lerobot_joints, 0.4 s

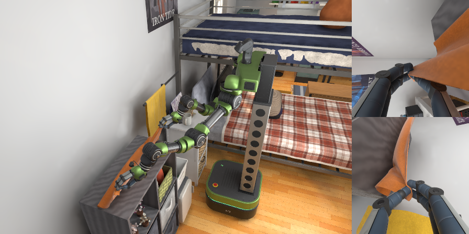R joints -64 53 76 -9 -96 12, 474 483 1071, 63 73 -27, 18 21 96, 0, tips 0 -4 145, 12 2 147, -12 2 147. L joints 68 66 49 6 -79 -11, 448 1026 1071, 53 81 -25, -14 -20 -97, 0, tips 0 3 145, 12 -4 146, -12 -4 147. Torso joints 468. Camera -140 1653 1985, 33 -77 -54, -93 -38 -3
{"right_j1.pos": -64.5, "right_j2.pos": 53.1, "right_j3.pos": 76.1, "right_j4.pos": -8.6, "right_j5.pos": -95.8, "right_j6.pos": 11.8, "right_grip.pos": 0, "right_thumb_x.pos": 0.0, "right_thumb_y.pos": -4.3, "right_thumb_z.pos": 144.9, "right_index_x.pos": 11.5, "right_index_y.pos": 2.1, "right_index_z.pos": 147.0, "right_middle_x.pos": -11.5, "right_middle_y.pos": 2.5, "right_middle_z.pos": 147.2, "left_j1.pos": 67.9, "left_j2.pos": 65.7, "left_j3.pos": 48.9, "left_j4.pos": 6.1, "left_j5.pos": -79.1, "left_j6.pos": -10.5, "left_grip.pos": 0, "left_thumb_x.pos": 0.0, "left_thumb_y.pos": 2.8, "left_thumb_z.pos": 145.4, "left_index_x.pos": 11.5, "left_index_y.pos": -3.6, "left_index_z.pos": 146.3, "left_middle_x.pos": -11.5, "left_middle_y.pos": -4.1, "left_middle_z.pos": 146.9, "t1.pos": 468.5}

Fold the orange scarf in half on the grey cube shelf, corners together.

{"right_j1.pos": -67.7, "right_j2.pos": 44.9, "right_j3.pos": 82.4, "right_j4.pos": -6.5, "right_j5.pos": -96.1, "right_j6.pos": 9.9, "right_grip.pos": 0, "right_thumb_x.pos": 0.0, "right_thumb_y.pos": 26.6, "right_thumb_z.pos": 123.4, "right_index_x.pos": 11.5, "right_index_y.pos": -24.2, "right_index_z.pos": 130.7, "right_middle_x.pos": -11.5, "right_middle_y.pos": -24.9, "right_middle_z.pos": 130.6, "left_j1.pos": 73.4, "left_j2.pos": 59.9, "left_j3.pos": 52.2, "left_j4.pos": 10.0, "left_j5.pos": -81.6, "left_j6.pos": -18.6, "left_grip.pos": 0, "left_thumb_x.pos": 0.0, "left_thumb_y.pos": -29.4, "left_thumb_z.pos": 122.0, "left_index_x.pos": 11.5, "left_index_y.pos": 21.6, "left_index_z.pos": 130.9, "left_middle_x.pos": -11.5, "left_middle_y.pos": 22.7, "left_middle_z.pos": 130.8, "t1.pos": 468.5}
